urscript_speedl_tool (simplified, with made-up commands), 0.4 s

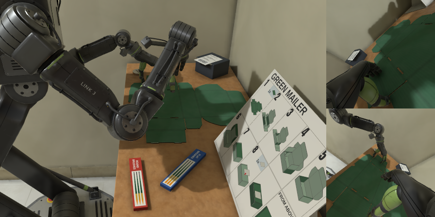R 34 464 934, 0 100 0, -9 0 100, 96, tips 15 -12 123, 21 106 124, 4 106 125, -13 107 122, -28 104 102. L -37 602 1225, 12 99 0, -99 12 8, 72, tips 14 -4 124, 21 -91 126, 4 -91 125, -12 -91 122, -28 -92 108. Base. Camera 1422, 1 52 85, 100 -2 0

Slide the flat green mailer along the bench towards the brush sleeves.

right: speedl(in_tool([-0.001, 0.001, 0.000, 0.00, 0.00, 0.00]), a=5)
right: rq_move(0)
right: set_thumb([0.000, 0.000, 0.000])
right: set_index([0.000, 0.000, 0.000])
right: set_middle([0.000, 0.000, 0.000])
right: set_ring([0.000, 0.000, 0.000])
right: set_little([0.000, 0.000, 0.000])
left: speedl(in_tool([0.039, 0.016, -0.003, 0.00, 0.00, -0.03]), a=5)
left: rq_move(61)
left: set_thumb([0.001, 0.002, 0.002])
left: set_index([0.000, 0.000, 0.000])
left: set_middle([0.000, 0.000, 0.000])
left: set_ring([0.000, 0.000, 0.000])
left: set_little([0.000, 0.000, 0.000])
set_base([0.000, 0.000, 0.000])
